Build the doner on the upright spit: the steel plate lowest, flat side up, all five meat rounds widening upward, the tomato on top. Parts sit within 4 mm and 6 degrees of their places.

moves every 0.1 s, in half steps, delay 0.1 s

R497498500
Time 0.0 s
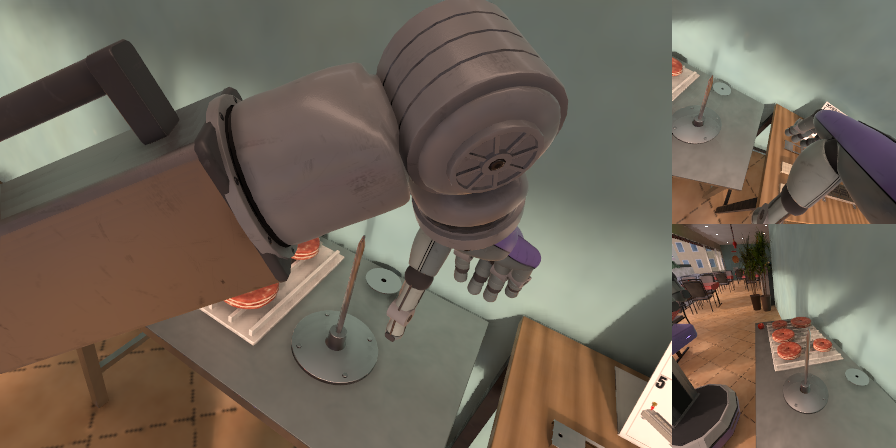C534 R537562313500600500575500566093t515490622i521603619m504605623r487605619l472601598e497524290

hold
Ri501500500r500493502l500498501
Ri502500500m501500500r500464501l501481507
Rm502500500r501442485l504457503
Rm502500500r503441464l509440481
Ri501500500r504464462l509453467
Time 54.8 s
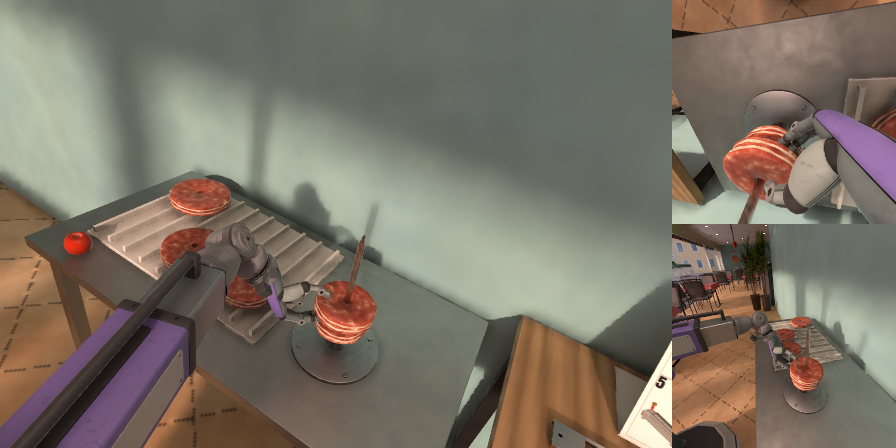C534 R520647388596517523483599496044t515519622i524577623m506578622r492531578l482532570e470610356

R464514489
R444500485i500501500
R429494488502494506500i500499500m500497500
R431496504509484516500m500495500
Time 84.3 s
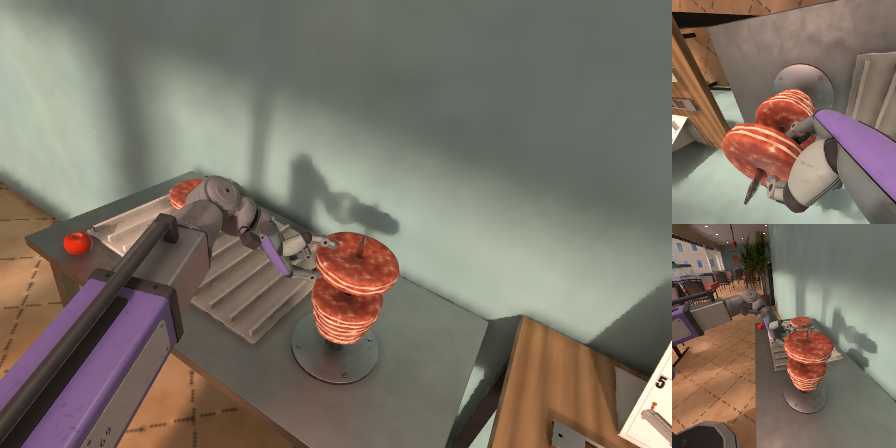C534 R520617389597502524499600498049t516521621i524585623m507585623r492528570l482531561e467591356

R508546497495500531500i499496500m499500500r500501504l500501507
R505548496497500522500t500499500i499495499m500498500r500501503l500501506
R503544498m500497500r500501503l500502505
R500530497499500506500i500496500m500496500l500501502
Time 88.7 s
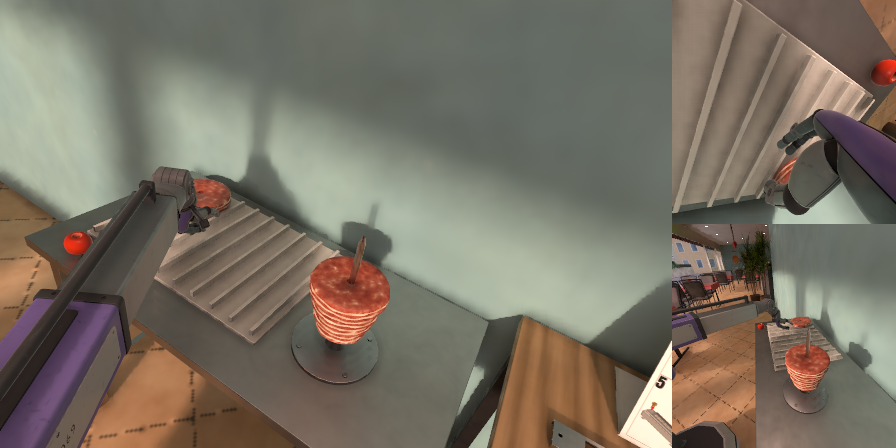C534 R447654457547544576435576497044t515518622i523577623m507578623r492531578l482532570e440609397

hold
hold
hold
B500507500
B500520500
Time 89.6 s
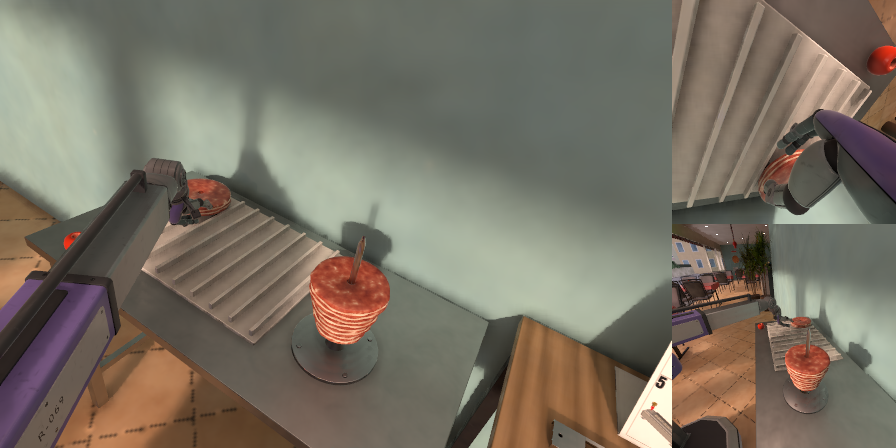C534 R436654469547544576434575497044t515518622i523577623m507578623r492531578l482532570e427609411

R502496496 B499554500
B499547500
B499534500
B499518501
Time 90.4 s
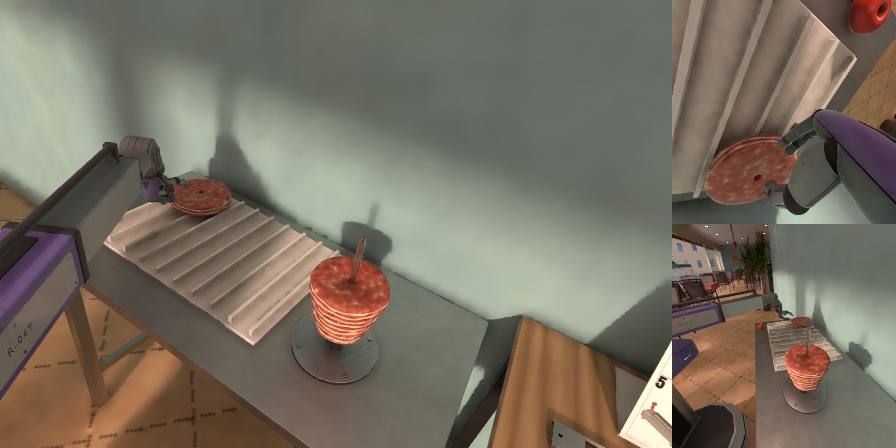C534 R420654485547544576434575497044t515518622i523577623m507578623r492531578l482532570e413609425

R500498500t499495501i498503500m497511500
Rm497513500
Rm498511500
R500498497t500499500
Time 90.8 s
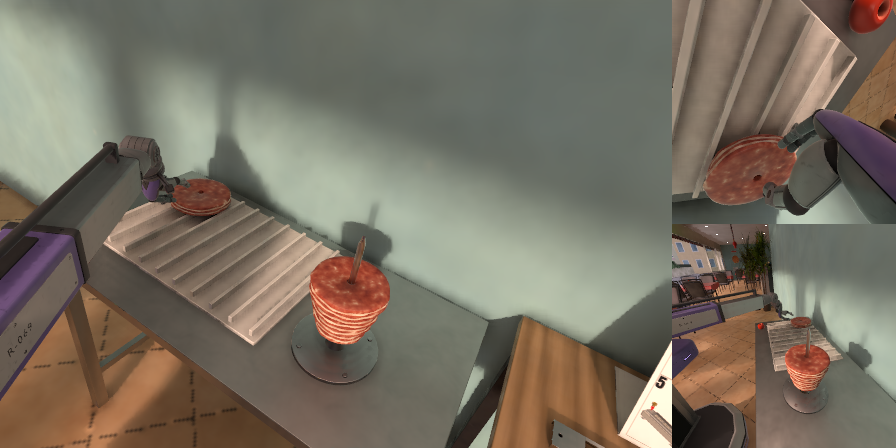C534 R419654486547544576435576497054t515514622i522580623m504588623r492531578l482532570e413609425

hold
hold
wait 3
R508526504
R513554508
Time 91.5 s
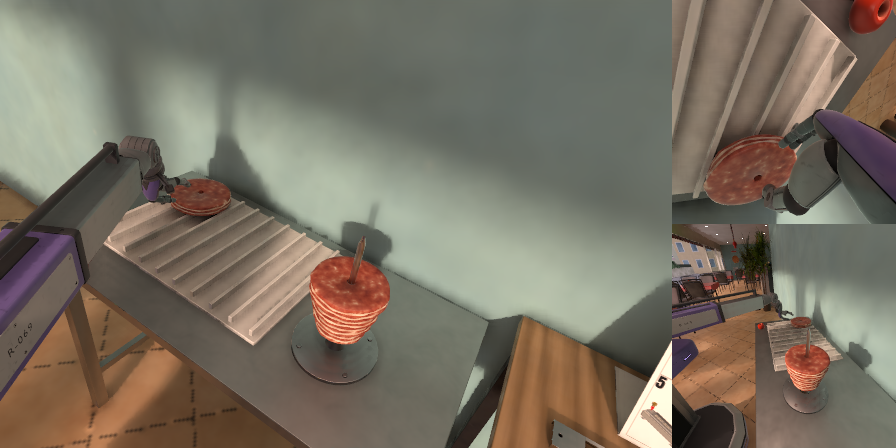C534 R420655486547544576435576497057t515514622i521580623m504591623r492531578l482532570e413610426

R513576508
R508574504502500499500
R509554508512500493500
R513534518522500486500
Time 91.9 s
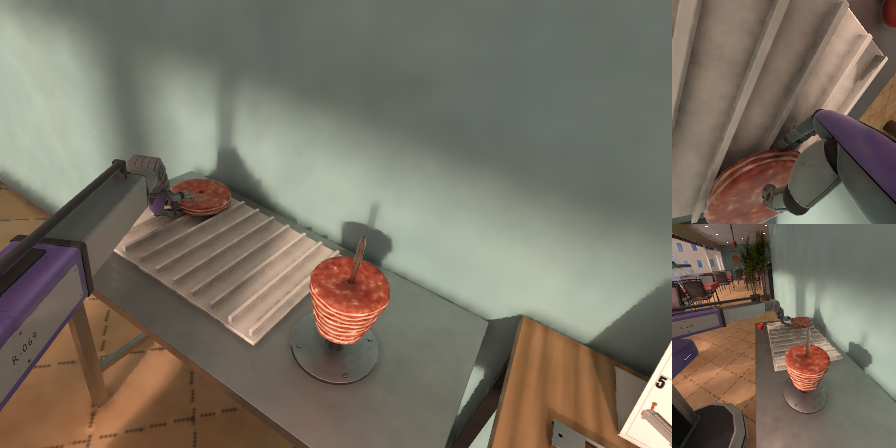C534 R422669488548542577436576499057t515514622i521580623m504591623r492531578l482532570e414622427

R520516530528500484500
R525506537528500484500
R521502529519500488500m500502500
Ri500503499m501504499
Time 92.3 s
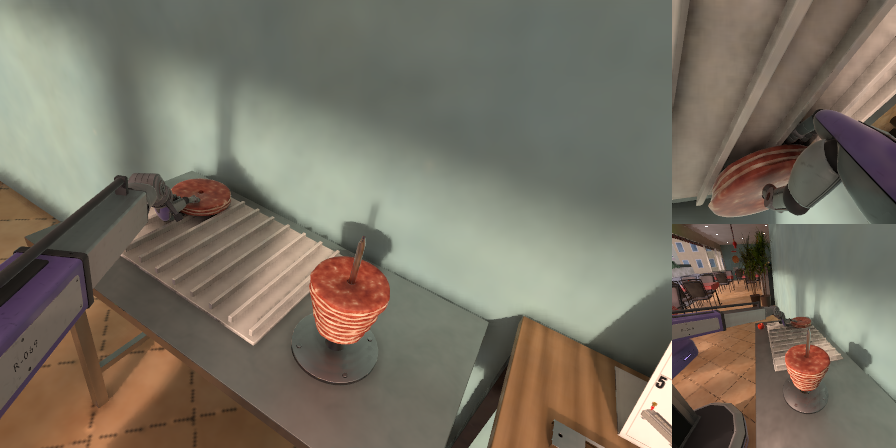C534 R425670494551524583442581512056t515514622i521580623m503590623r492531578l482532570e415629427

Ri499505499m502506499
Ri499504499m503507498
Rm504508498
R501498502498500491500t500502500i503495501m503496500
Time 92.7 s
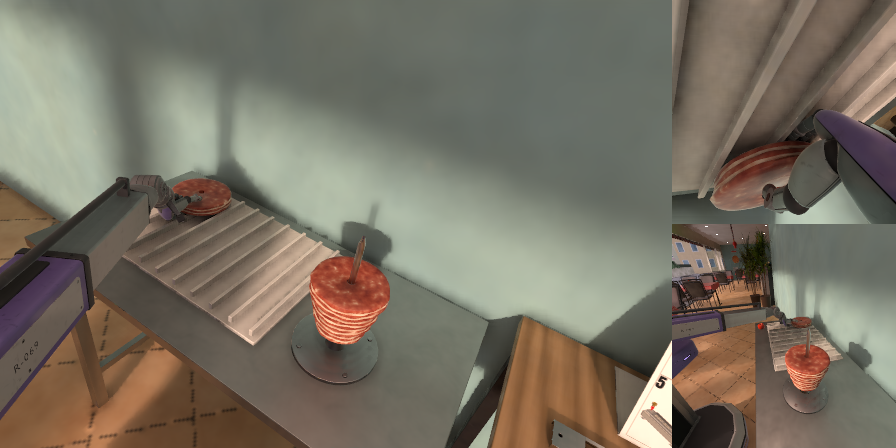C534 R426670494551524583443581512058t515514622i520582622m503591623r492531578l482532570e415630427

R497492502493496480500t500503500i503493501m503494501
R495486504489492468500t500502500i503499501
R494482505487492465500m502500500
R494480505487492465500i500503500
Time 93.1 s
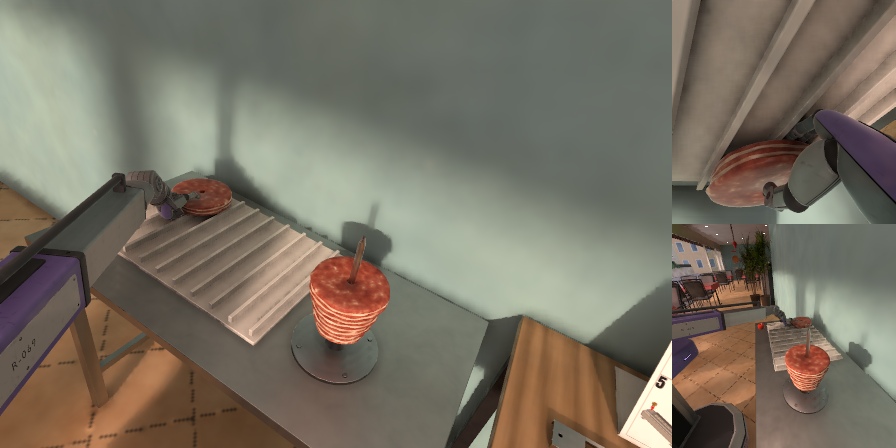C534 R425668495551521583455589505053t515516622i525582623m506587623r492531578l482532570e411628429

R491482504487492465500i499503500
R491482504485492466500t500501500i499502500
R490484503486492468500i499500500
R491484504486492468500i499499500
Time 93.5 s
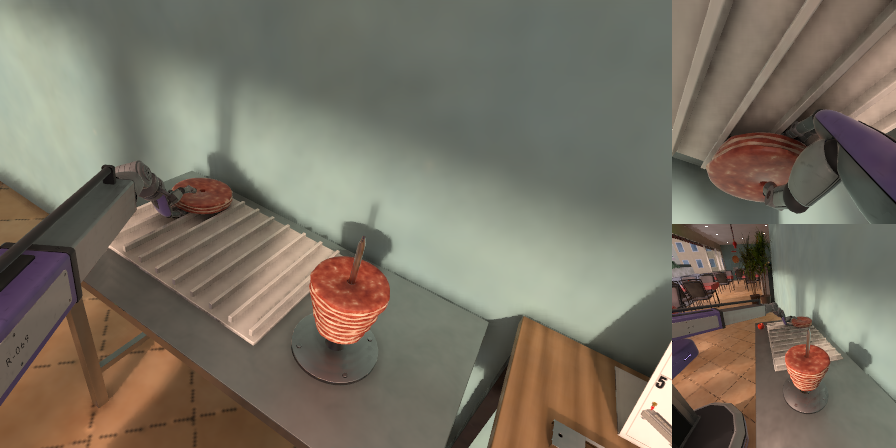C534 R423666496550518584475597494057t515517622i524590623m507588623r492531578l482532570e404626433

R492486503486492468500
R491488502488494474500t500499500
hold
hold
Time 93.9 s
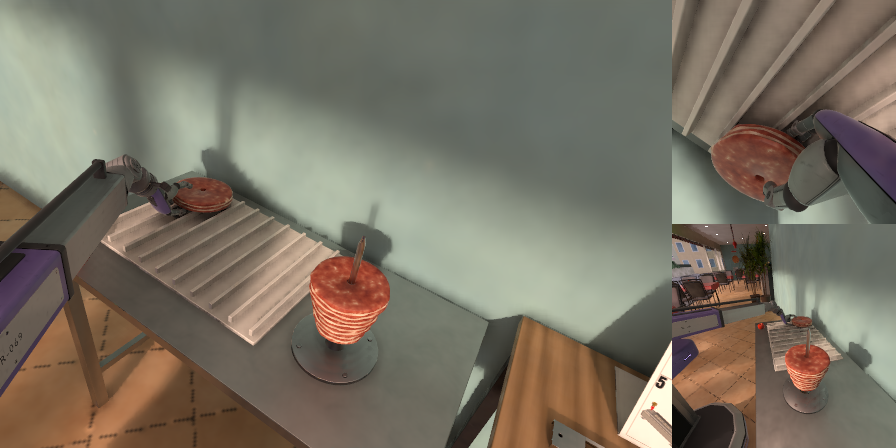C534 R422664497550516585492599487058t515517622i524592622m507588623r492531578l482532570e399626435

Rt501504499i500491501m500495500r500500498l501500500
Rt502518495i499484501m500488498r500499496l501499497
Rt503531490i499477501m499481497r500499496l502499496
Rt503529489i499479499m499482496r500499496l502499496
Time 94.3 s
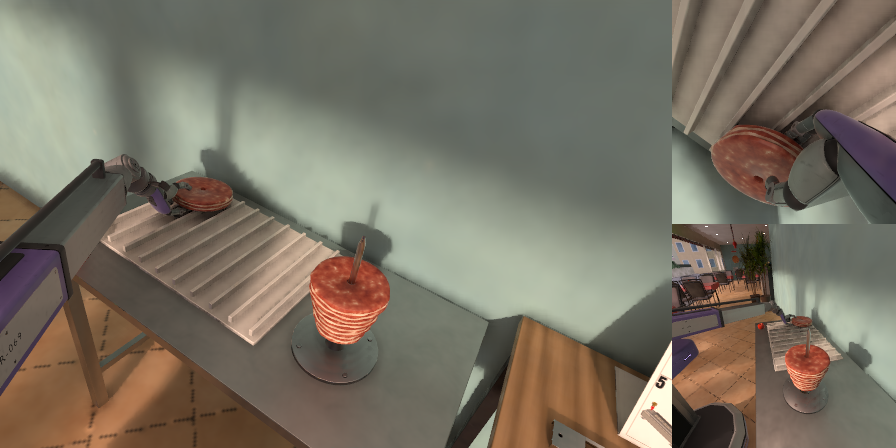C534 R422664497550516585492599487030t517534618i523579624m506579622r492530575l482531567e399626435

R499496498i499483498m499485496r500499496l502500496
Rm500486496r500499496l501499496
Rt502520491i498480496m500481495r500499496l501499496
Rt502524489i498477495m500478494r500499496l501499496
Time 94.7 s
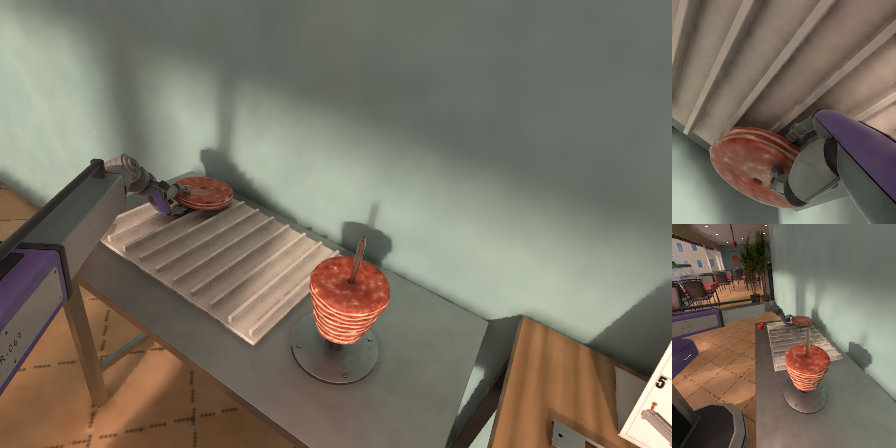C534 R421664497550516585492599487026t517535618i523576623m506576622r492529571l484530562e399626435

Rr500499496
Rt503526488i499479496r500499496l500500498
R502496499505500496500t503526487r500499496
R502496499514500489500
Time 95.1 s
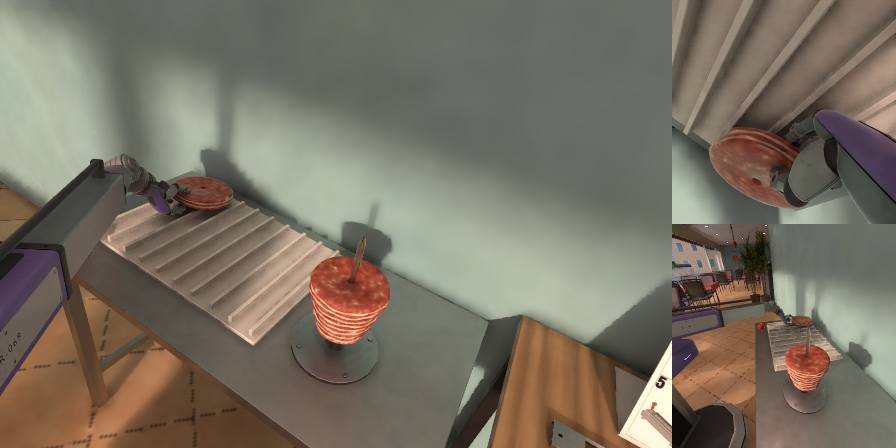C534 R421664497550515585492599488026t517535619i524575623m507575623r492528567l483530559e399626435

R502494499527500483500t502527486r500500497l500501499
R500492497534500479500
R499488498537500480500
R498484497536500478500t503530483i498481496m498481494r500501498
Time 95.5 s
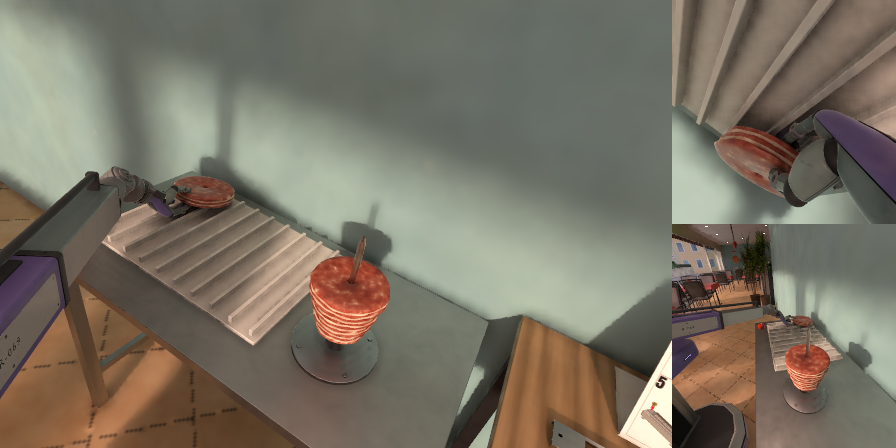C534 R422663498551493586503600506027t516532620i524574623m507574622r492528565l483531557e396634430

R498470497533502481500
R498440497524506485500
R499408498516508491500
R499392498509512496500
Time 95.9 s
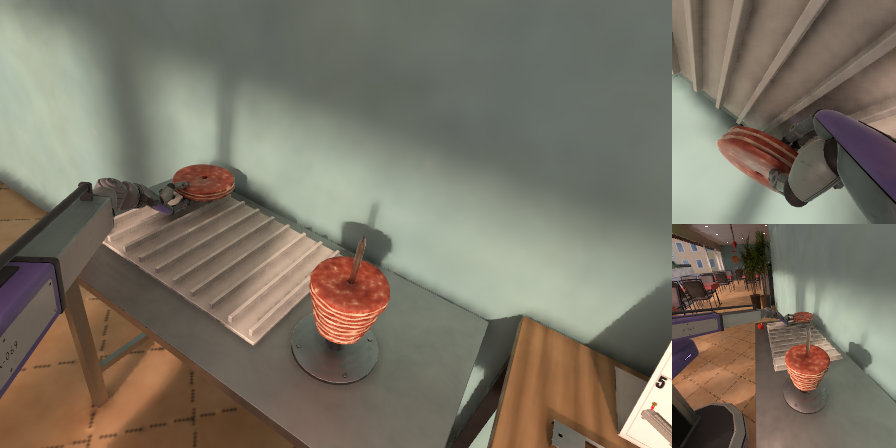C534 R422654497552477582512597520027t517532620i524574623m506574622r492529564l483531557e393634428

R496404498508510497500
R496442498t504531482m500482495r499500498l501500500
R499474498
hold
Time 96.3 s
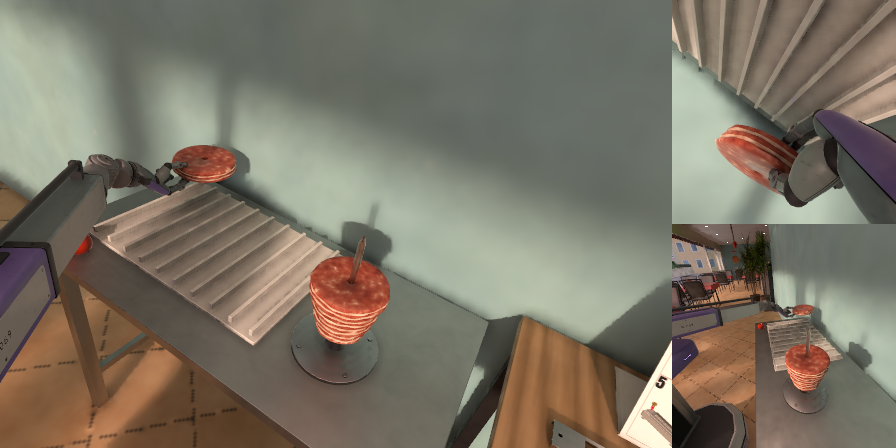C534 R421642497555475580514597520027t517532620i524575623m507575622r492529564l483531557e391624429

hold
R528478467503508498500
R555462437503516498500
R578450414503522498500
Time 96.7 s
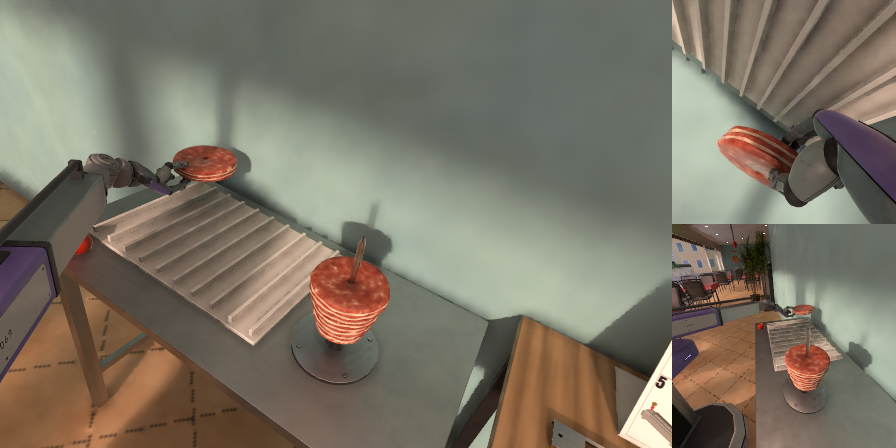C534 R426640493558475577515597520027t517532620i524574623m507575622r492529564l483531556e394622425

R580448413503524498500t504532481
R578448414503524498500
R576444414504524499500
R576442414504524499500
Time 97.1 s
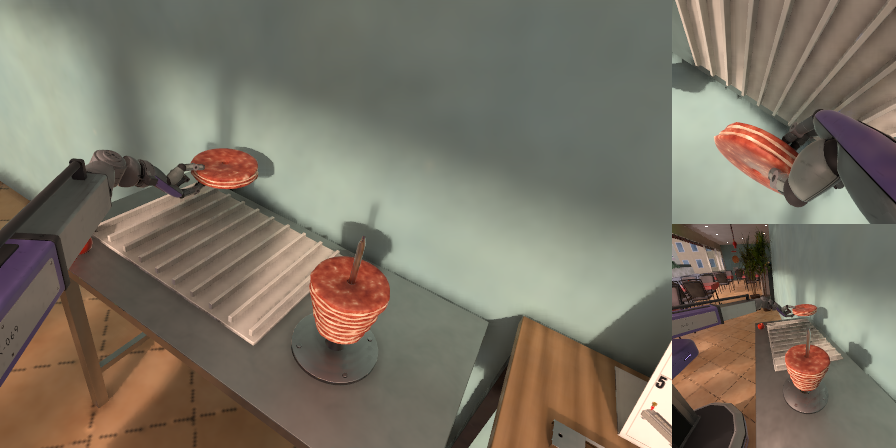C534 R440631476569476568517597517027t517533620i524575623m507575622r492529564l483531556e402614415

R578440414502524499500
R578440414502524499500
R577442416503524498500
R575442417503524498500
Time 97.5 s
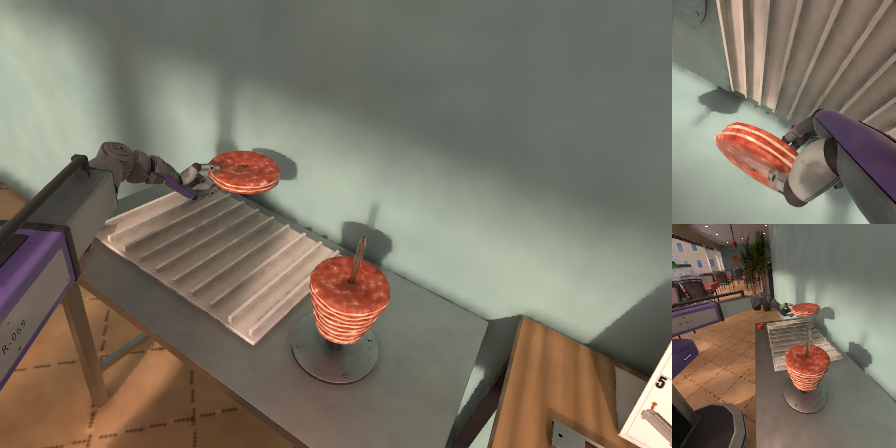C534 R455621461578477558518597514027t517533620i524575623m507575622r492529564l483531556e411605405

R575442417503522498500
R577444416503522498500
R577446416502524496500
R577446416502524496500t505532480
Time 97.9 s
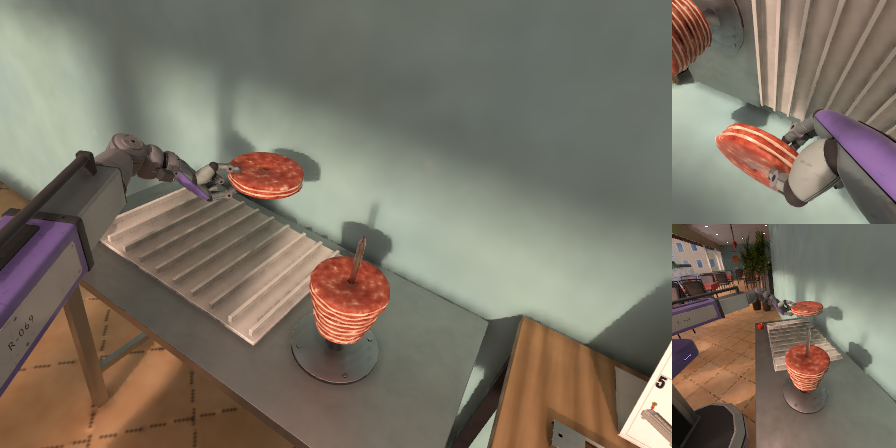C534 R469612445586478546519597512027t517533620i524575623m507575622r492529564l483531556e420597396

R576444414502524496500
R577444413503524498500
R577446413502526499500
R576452414500526497500
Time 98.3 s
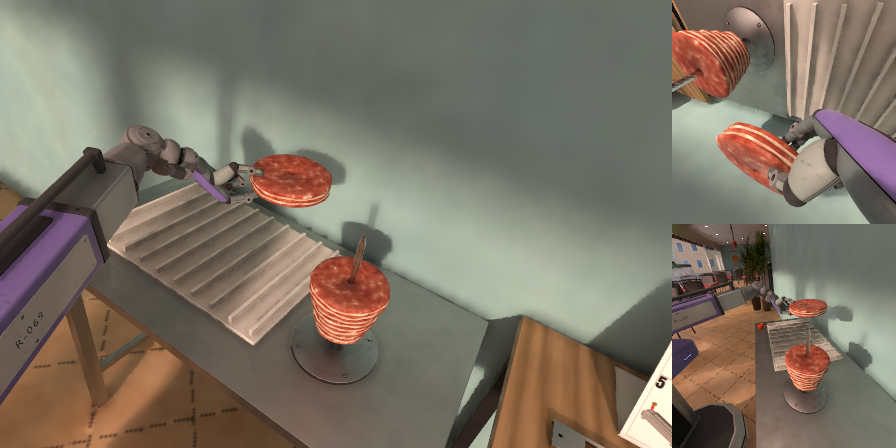C534 R484603429592479533520598509027t518534620i524576623m507575623r492529564l483531556e429589388

R573456413502526496500
R576460411502528496500
R581464408502528496500
R582472409500528497500
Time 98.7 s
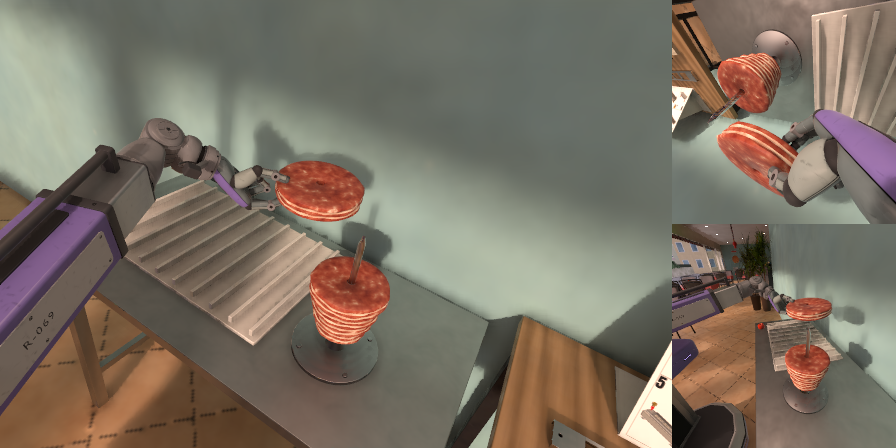C534 R498596412596479517520598505027t519534620i524576623m507575623r492529564l483531556e439584381

R584482408500528497500
R578492414500528497500
R571500425500526497500
R547500450500518497500
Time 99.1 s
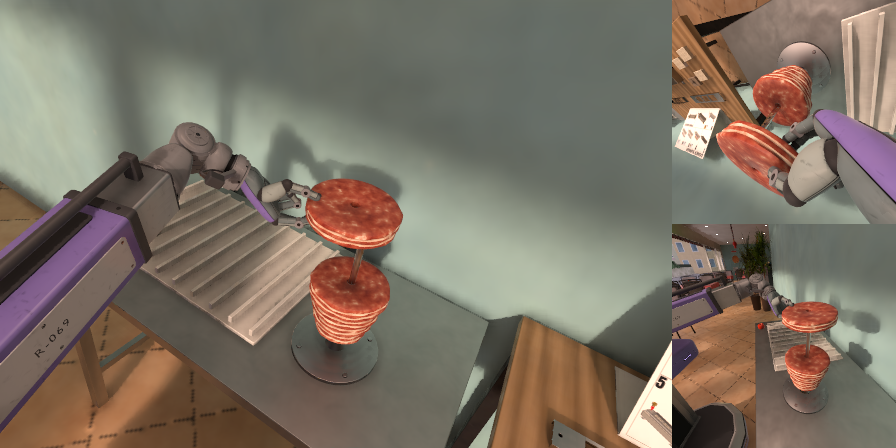C534 R513594396598480501520598501027t519534620i524576623m507575623r492529564l483531556e451582375

hold
hold
R499496498
R500496497499500496500t501531480i497478496
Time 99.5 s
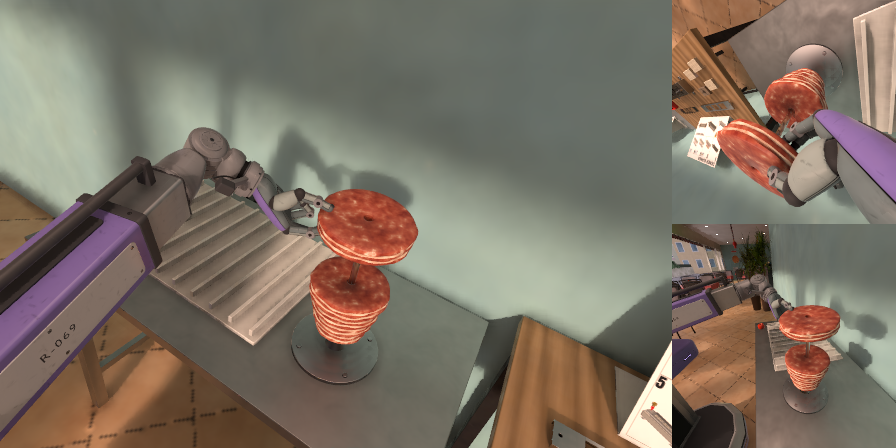C534 R516595393598480497520598501027t519534620i524577623m507575623r492529564l483531556e454583375

R503500498492500493500
R507508502484500492500
R506516505480500493500
R505520504
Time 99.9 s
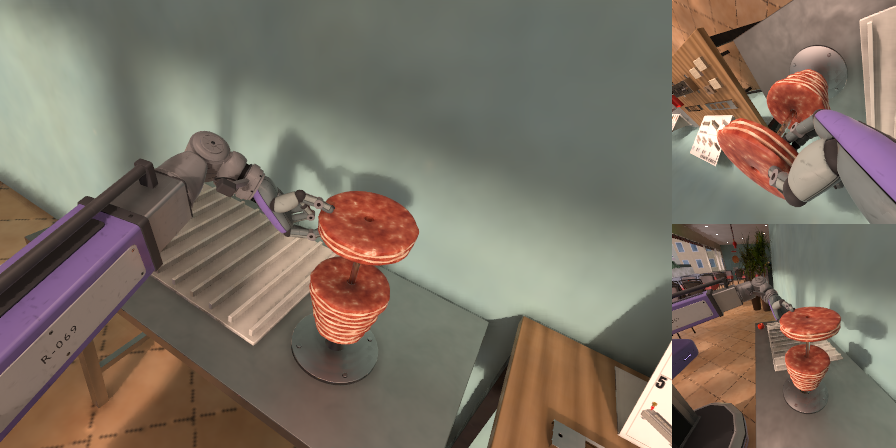C534 R517597394598478499522597493027t519534619i523577623m507576623r492529564l483531556e454585377

R502522499494500495500
R499524496
R499528496
R500530497
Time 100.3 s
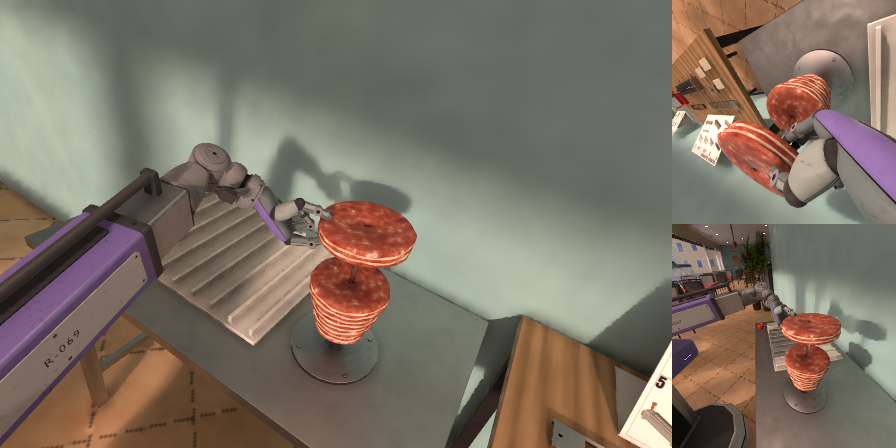C534 R517602394597477499523597490027t517534619i523577623m507576623r492529564l483531556e454590377

R502522499
hold
R503500498
hold
